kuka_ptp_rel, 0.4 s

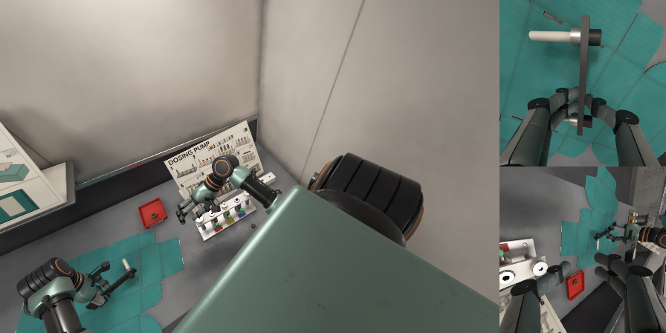R joints -2 15 112 58 -89 -62, 442 -139 208, 19 68 -70, 18 68 71, 34, tips 0 -26 145, 12 25 146, -12 25 147. L joints 22 -5 68 -5 -92 -1, 525 195 58, -4 0 -100, -100 4 4, 2, tips 0 9 145, 12 -10 147, -12 -10 146. Torso joints 908. Base. Head -50 50. Camera 103 -60 816, 41 -49 -77, -77 -64 0

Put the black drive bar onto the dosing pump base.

R: PTP_REL {A1 -0.02, A2 -0.02, A3 0.05, A4 -0.03, A5 -0.01, A6 0.01}
R: GRIP(33.8)
L: PTP_REL {A1 -0.04, A2 0.01, A3 0.06, A4 0.02, A5 -0.02, A6 -0.01}
L: GRIP(0.0)
SET_base({forward 0.0, left 2.1, turn_left 0.51})
